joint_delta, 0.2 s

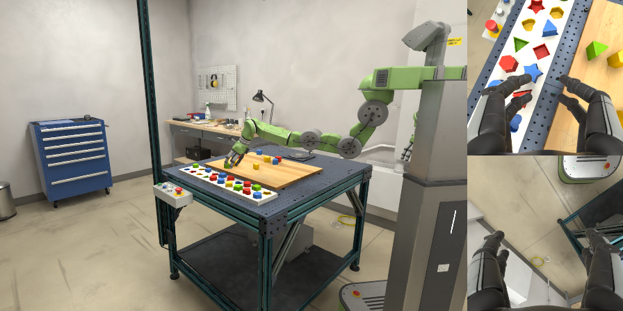R joints 24 -20 96 39 115 154 1, 451 -364 89, 0 0 -100, 0 100 0, 126, tips 18 -74 147, 18 74 147, -18 74 147, -18 -74 147. L joints 56 26 58 20 26 -88 115, 462 758 100, 29 42 -86, 82 -57 0, 44, tips 18 30 146, 18 -29 146, -18 -30 146, -18 30 146. Torso joints 643. Base. Camera -969 904 523, 96 -11 -25, -11 -99 -1

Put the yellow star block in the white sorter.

R500499501501500500500500 L445482519504515491490501t500501500i500499500m500499500r500501500 B500500500
